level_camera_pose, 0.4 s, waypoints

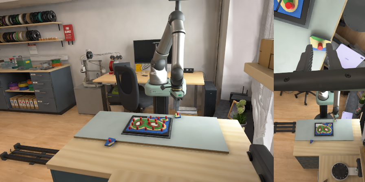R 222 470 1029, -1 100 -1, -12 1 99, 25. Base. Camera 544, -2 31 95, 100 6 0
R556618507499600499488501599025 B500500500

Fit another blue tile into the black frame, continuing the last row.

R558618508500600500482500598025
